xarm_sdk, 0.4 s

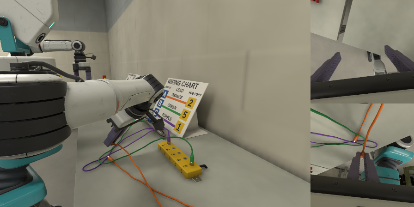R 215 -291 106, -9 66 -74, -99 -14 0, 12. L 428 258 218, 0 0 -100, 0 -100 0, 128. Base. Camera -101 -761 363, 75 62 -23, 63 -77 -2
right.set_servo_cartesian([214.5, -290.9, 106.3, -179.8, 42.0, -82.0])
right.set_gripper_position(82)
left.set_servo_cartesian([427.7, 258.2, 217.8, -180.0, -0.1, 0.1])
left.set_gripper_position(850)
base.move(0.0, 0.0, 0.0)

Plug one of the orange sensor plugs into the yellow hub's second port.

right.set_servo_cartesian([243.7, -290.6, 135.1, -180.0, 31.8, -68.7])
right.set_gripper_position(0)
left.set_servo_cartesian([427.7, 258.1, 217.6, -180.0, 0.0, 0.1])
base.move(-0.1, 0.0, 0.0)
